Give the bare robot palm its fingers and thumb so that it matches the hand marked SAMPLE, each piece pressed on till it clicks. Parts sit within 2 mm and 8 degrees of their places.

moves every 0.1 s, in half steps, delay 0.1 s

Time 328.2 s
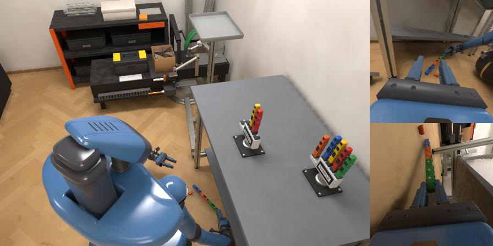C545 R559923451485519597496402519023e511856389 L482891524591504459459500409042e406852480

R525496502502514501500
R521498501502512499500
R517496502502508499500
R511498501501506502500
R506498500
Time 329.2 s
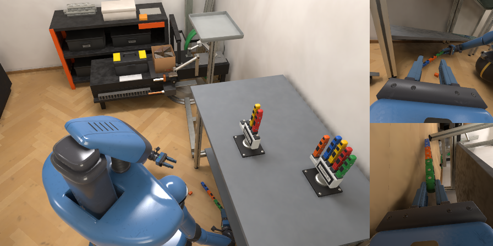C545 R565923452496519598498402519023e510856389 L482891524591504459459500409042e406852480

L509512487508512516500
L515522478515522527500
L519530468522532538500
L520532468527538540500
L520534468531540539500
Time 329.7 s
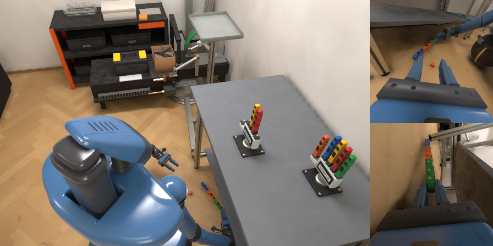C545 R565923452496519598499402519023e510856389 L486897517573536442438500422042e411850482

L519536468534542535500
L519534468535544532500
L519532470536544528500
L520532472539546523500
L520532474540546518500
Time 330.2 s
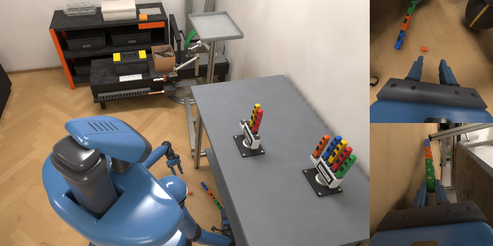C545 R565923452496519598499402519023e510856389 L492907508532573439411501454042e424846483

L520530474539548517500
L523528475538548513500
L525528477539550506500
L525528477538552502500
L527528478535552499500
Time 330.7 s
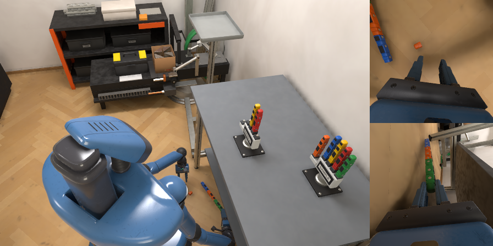C545 R565923452496519598499402519023e510856389 L498915501500593464400500501042e435844476

L529528478532554496500
L531526477531556494500
L531526475529554490500
L533524477526554487500
L530522480519550487500
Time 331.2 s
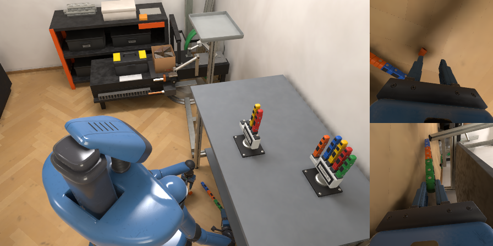C545 R565923452496519598499402519023e510856389 L507923495496600494414500552042e438845466

L524518481514542490500
L517512487509528494500
L511506493505516495500
L505502497
hold
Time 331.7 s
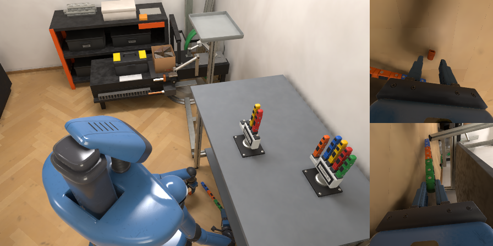C545 R565923452496519598499402519023e510856389 L511926492502600502429500571042e438846463

L500500500500500500500
hold
L500502500500502500500
L500518500500510500500
L500536500499516498500
L500540500
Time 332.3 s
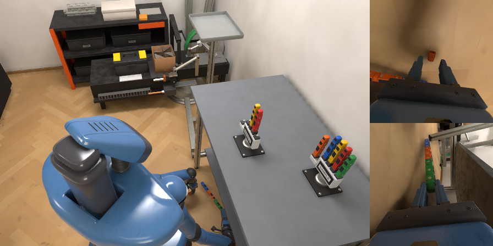C545 R565923452496519598499402519023e510856389 L511931492502600502434500575042e439845464

L499538498
L499530498
L500520500500500500493
L500512500
L500508500
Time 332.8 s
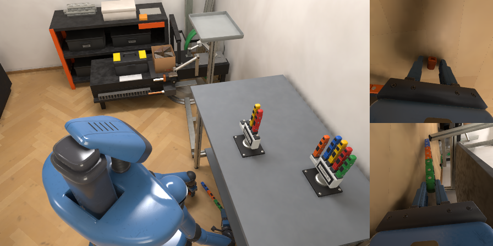C545 R565923452496519598499402519023e510856389 L511938492502600501435500576042e443842465

hold
hold
L502500499500500500465
L500500500
hold
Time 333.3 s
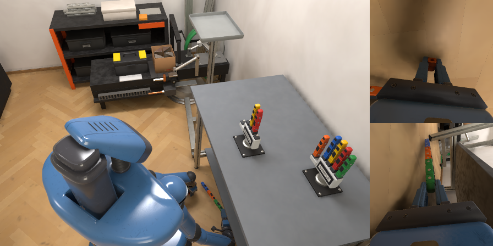C545 R565923452496519598499402519023e510856389 L511939492502600501435500576020e444842465

hold
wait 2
L500492500
L500482500
L500472500
L500464500
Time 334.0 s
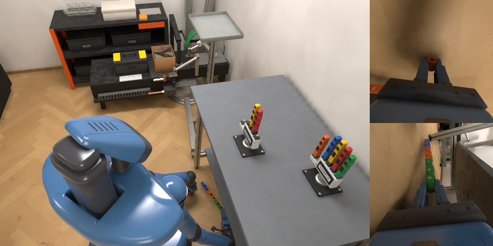C545 R565923452496519598499402519023e510856389 L511936492502600501435500576019e441844464

L500460500
L500460500
L500470500
L500482500
hold
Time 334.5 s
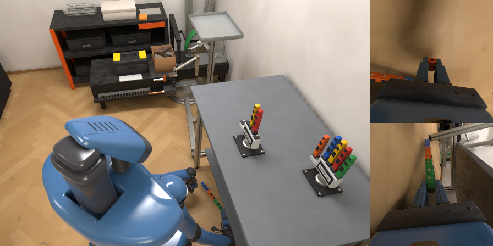C545 R565923452496519598499402519023e510856389 L511927492502600501435500576019e438846463

hold
hold
hold
B497503500
B490510500
B479521500
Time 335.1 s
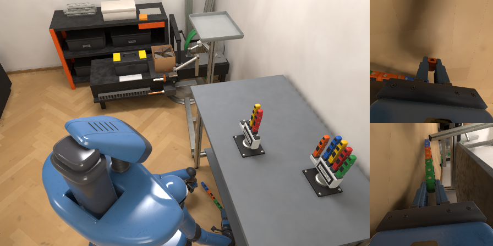C545 R564923451496519598499402519023e508856389 L509926492502600501435500576019e435846463

B470530500
B463536500
B461539499
B461539499
B465535500
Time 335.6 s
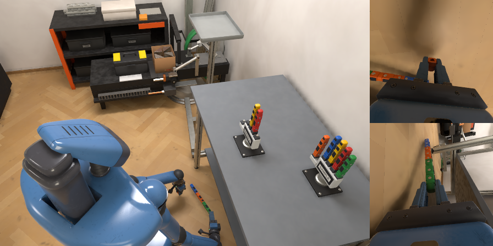C545 R538923446497519598499402519023e480856383 L484926486502600501435500576019e408846457

B472528500
B482519500
B492508500
hold
hold
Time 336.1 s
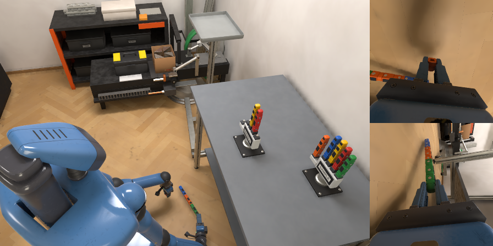C545 R523923442497519598498402519023e468856380 L469926483502600501435500576019e396846454

hold
hold
R500500500500500500500
R500498500 L499498502
R502492501500498500500 L495496505500498500500
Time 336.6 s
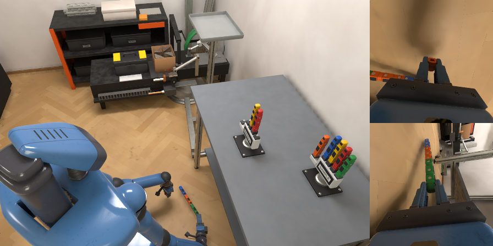C545 R524923442497520598498402520023e468856380 L469926483502600501435500576019e396846454

R505488505499498498500 L492494510500494500500
R508482506499498496500 L488490516500492500500
R508478508498496494500 L483486521500488500500
R513472511498494492500 L478484526500484500500
R516468514497492490500 L473482532500482500500
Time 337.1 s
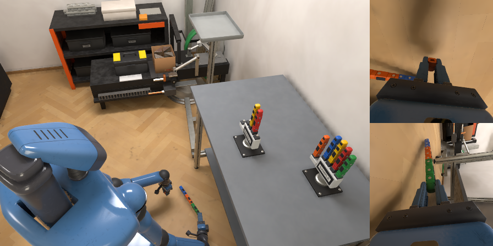C545 R526919444495523597493403522023e466856381 L466924487502600501429500571019e392848455

R517466518497490490500 L468480537500480500500
R518464520495490489500 L463476541500478500500
R521462524494490485500 L456474545501474502500
R520458528493488483500 L451472548501472502500
R519454532492486484500 L445470552500470500500
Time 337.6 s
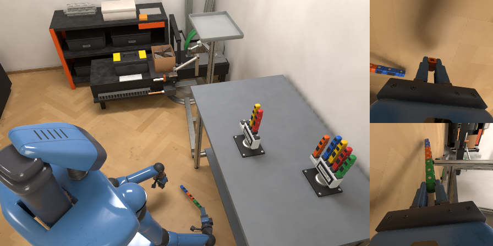C545 R531909450489530595479406527023e467856383 L456917498502600502416500554019e385851457

R515450535491484482500 L440470553500466500500
R510450539491484480500 L437470552501464502500
R506450540491484480500 L435472550501464502500
R502450541492482479500 L434474548500464500500
R497450542491482482500 L435476544500466500500
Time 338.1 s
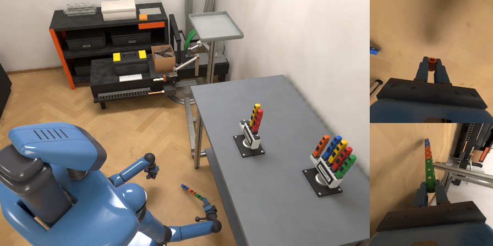C545 R534896460481543588457416532023e470855387 L438909513501600502403501523019e377853459

R491454544491484482500 L435478542501468502500
R489454544491484480500 L434478538501468502500
R483456544491484480500 L433480536500468500500
R479456545491484482500 L432482534502468499500
R474460544491484482500 L434484532501468502500
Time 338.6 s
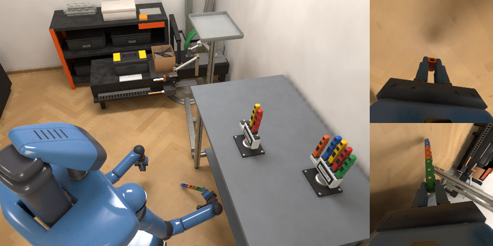C545 R531884472478556580436430532023e472854392 L420903524501600502400501491019e370855460

R468460544491484480500 L435484527501468502500
R464462543491484482500 L434486526500470500500
R462464543491484482500 L436488523500472500500
R457468542491486482500 L439488520501474502500
R453470541491486482500 L439490520501474502500
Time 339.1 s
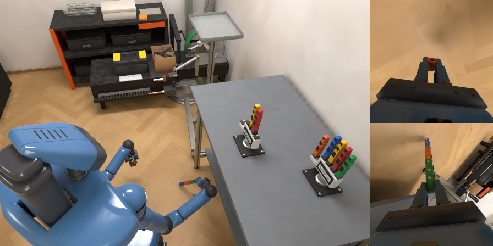C545 R521874485478568570420447527023e470853399 L402899531500600502407501463019e364856460

R451472540492484484500 L439492518500474500500
R448474538492486484500 L440492516500474500500
R446476537492486484500 L443492513501476502500
R444480538492486484500 L447494512501478502500
R441482536492486484500 L449496511500480500500
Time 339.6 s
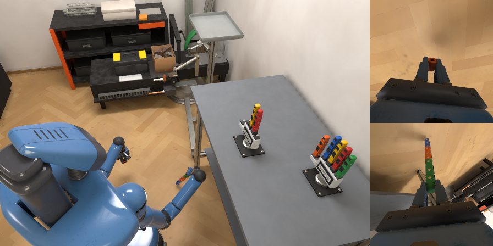C545 R507867496482578560409464520023e467852406 L385897535499600502419500442019e360856460

R441482534492486484500 L451496509500480500500
R438484533492486484500 L452496506500480500500
R438486531492486484500 L454496506500482500500
R436488531492486484500 L458498507501484502500
R433490530492488484500 L462498506501486502500
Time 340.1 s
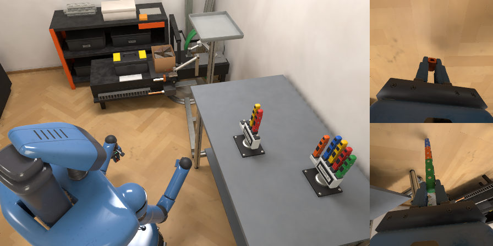C545 R490864505489586551402481509023e461850414 L372896538499600502431501428019e357856460

R433492530492488486500 L466498503500486500500
R433494528492486486500 L468498502500486500500
R432496526492486486500 L470498504500488500500
R430494527495486487500 L474498503500490500500
R430492525495484489500 L478498502500492500500
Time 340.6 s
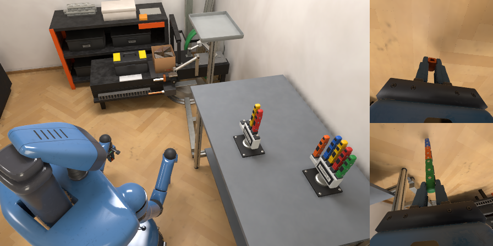C545 R471862513496590543400497498023e454848421 L363896539498600502441500419019e355856461

R429490521496480493500 L482500501501494502500
R429486521499478496500 L486500502501496502500
R431480520499476498500 L490498501500496500500
R430476518500476500500 L492498500
R432472518500476500500 L496500501500498500500
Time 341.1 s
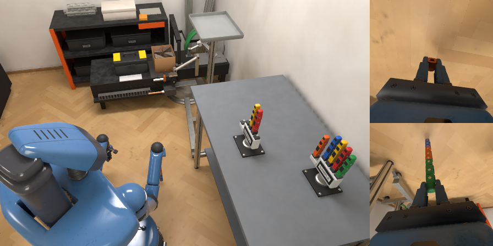C545 R451859519493592539403502478023e447845428 L358896539498600502445500416019e354856461

R432472518500476500500 L498500501
R433470520501476502500
R433470520501476502500
R434468517500476500500
R434466517500478500500
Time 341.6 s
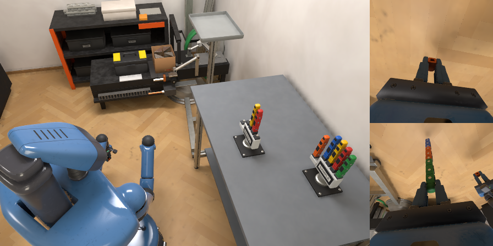C545 R432851524484592536410502456023e442839436 L358896539498600501446500416019e354856461

R436464517500478500500
R440464516500478500500
R444466515501480502500
R450470513502482501500
R459474511502486499500
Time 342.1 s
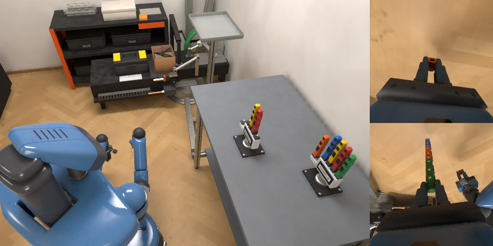C545 R415842529476592532421501439022e435831444 L358896539498600501446500416019e354856461

R467478509500488500500
R475482507500492500500
R485486504500494500500
R490492503
R496496501
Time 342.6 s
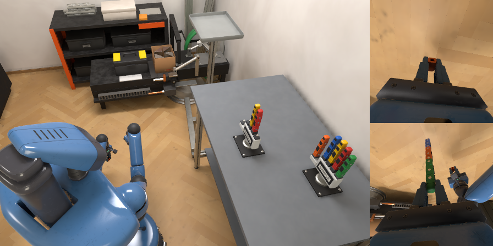C545 R408838531474592530427502432022e433827447 L358896539498600501446500416019e354856461

hold
hold
hold
hold
L502498499
R502498499
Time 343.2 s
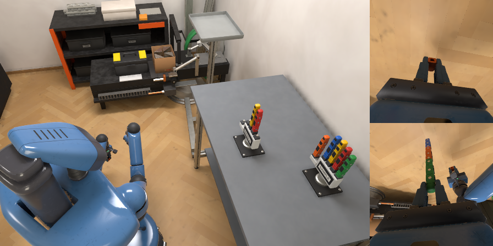C545 R408837531474592530427502432022e433827447 L358896539498600501446500416019e354856461

hold
hold
hold
hold
hold
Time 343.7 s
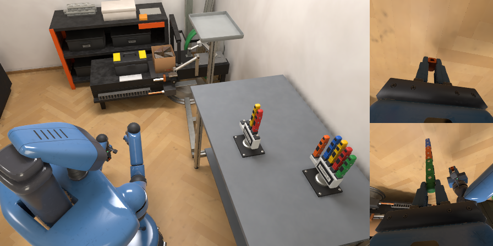C545 R408837531474592530427502432022e433827447 L358896539498600501446500416019e354856461

L500498500
R500492500 L500494500
R500484500e502488499 L500486500e500486500
R500478500e501478498 L500478500e499476498
R499472498e501472498 L500472500e499470498
R499468498e502468499 L500468500e499468498
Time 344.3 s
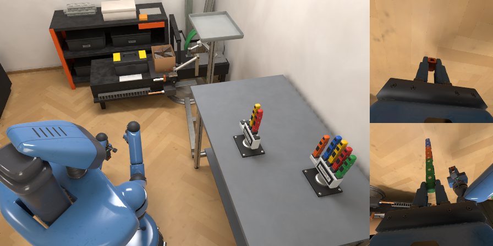C545 R408833531474592530427502432022e433823447 L358892539498600502446500416019e354852461

R500460500e500462500 L500462500e500462500
R500452500e501458502 L500454500e500460500
R500448500e501456504 L500448500e501460502
R500450500e501458504 L500452500e501460502
R500458500e502460499 L500460500e500460500
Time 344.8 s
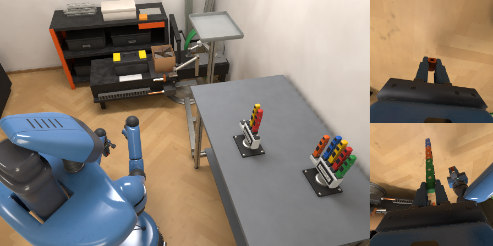C545 R408820531474592530427502432022e433811448 L358879539498600502446500416019e354841461

R500458500e502460499 L500460500e500460500
R500458500e502460499 L500458500e500460500
R500458500e502460499 L500458500e500460500
R500462500e501462498 L500462500e499460498
R502460499e502460499 L500460500e499460498
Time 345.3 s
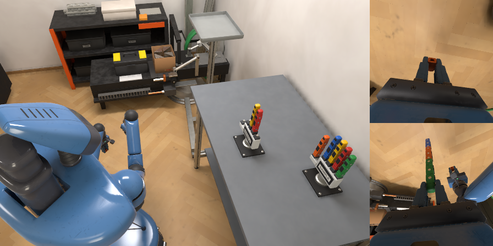C545 R408809531474592530427502432022e433800448 L358868539498600502446500416019e354830461

R501456498e502460499 L500458500e500460500
R499456498e500460500 L500458500e500460500
R498460501e500460500 L500460500e499460498
R500458500e500460500 L500458500e499460498
R500458500e502460499 L499460498e499460498
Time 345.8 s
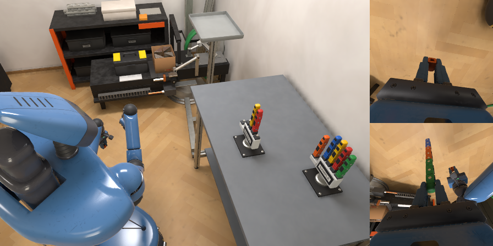C545 R408798531474592530427502432022e433789448 L358857539498600502446500416019e354819461

R500458500e502460499 L500460500e499460498
R500456500e500460500 L500458500e500460500
R500458500e500460500 L500458500e500460500
R500460500e502460499 L500460500e499460498
R499460498e501462498 L500462500e499460498
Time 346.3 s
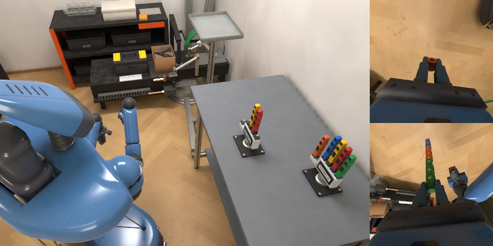C545 R408787531474592530427502432022e433778448 L358845539498600502446500416019e354807461

R499458498e502460499 L500458500e500460500
R500458500e502460499 L500458500e500460500
R500456500e501458502 L500458500e500460500
R500458500e502460499 L502460499e499460498
R500458500e502460499 L502460499e499460498
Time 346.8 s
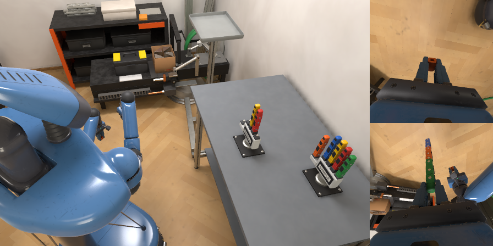C545 R408775531474592530427502432022e433766448 L358834539498600502446500416019e354796461

R500458500e502460499 L499458498e499460498
R499458498e502460499 L499458498e500460500
R499460498e502462499 L500460500e500460500
R500458500e502460499 L500460500e500460500
R500456500e502458501 L500458500e500460500
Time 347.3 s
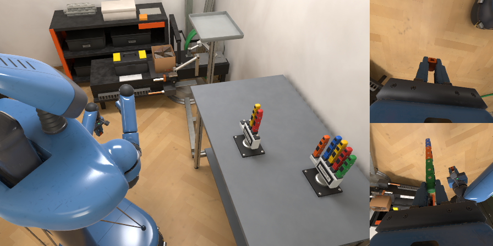C545 R408764531474592530427502432022e433755448 L358823539498600501446500416019e354785461

R502458499e502460499 L500458500e500460500
R500460500e502462499 L500460500e500460500
R500458500e500460500 L500460500e500460500
R499458498e500460500 L500460500e499460498
R499460498e501462498 L500462500e499460498
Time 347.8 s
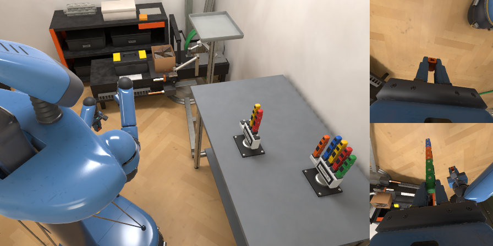C545 R408753531474592530427502432022e433744448 L358812539498600502446500416019e354774461

R500466500e501464498 L499466498e499460498
R500472500e501468496 L499472498e499464496
R500478500e501476498 L500480500e499474498
R500486500e502486499 L500486500e500486500
R500492500 L500492500
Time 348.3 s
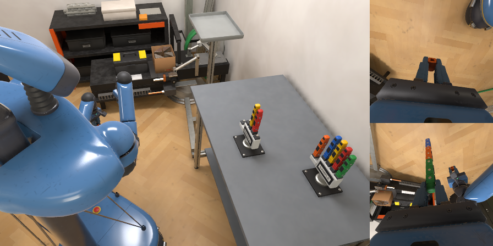C545 R408747531474592530427502432022e433736447 L358805539498600501446500416019e354765461

hold
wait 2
R499496498 L500496500
R499492498e502494499 L500492500e500494500
R499486498e502488499 L500486500e500486500
R500478500e502480499 L500480500e499480498
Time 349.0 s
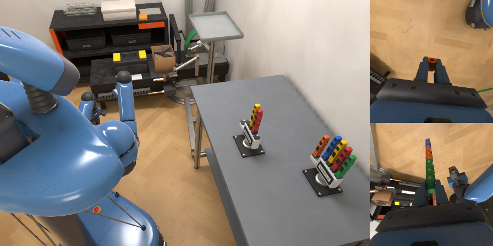C545 R408745531474592530427502432022e433735447 L358804539498600501446500416019e354764461

R502472499e502474499 L500474500e499474498
R502466499e502468499 L500468500e499468498
R499460498e500462500 L499460498e500462500
R499454498e501458502 L499454498e500460500
R500448500e501456504 L500450500e501460502
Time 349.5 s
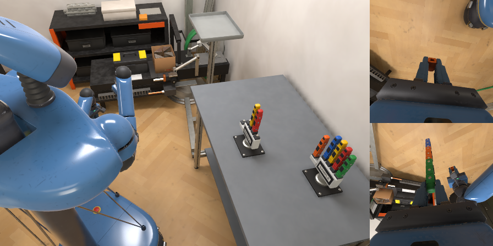C545 R408737531474592530427502432022e433726447 L358795539498600502446500416019e354755461

R500450500e501458504 L500452500e501460502
R500454500e501458502 L500456500e500460500
R500458500e500460500 L500460500e500460500
R499460498e502462499 L500460500e500460500
R499460498e502462499 L500458500e500460500
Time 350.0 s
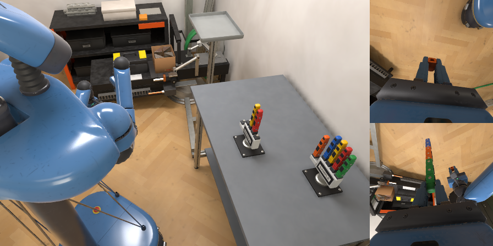C545 R408724531474592530427502432022e433714448 L358783539498600502446500416019e354743461

R500458500e500460500 L499458498e500460500
R500458500e500460500 L499460498e499460498
R500458500e500460500 L500460500e500460500
R500460500e502460499 L500460500e500460500
R500460500e502462499 L500462500e499460498
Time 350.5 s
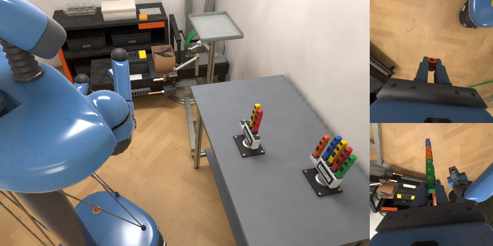C545 R408713531474592530427502432022e433703448 L358772539498600502446500416019e354732461

R499456498e500460500 L500458500e500460500
R499456498e500460500 L499458498e500460500
R499460498e502460499 L500460500e499460498
R500458500e502460499 L500458500e500460500
R500456500e501460502 L502458499e500460500
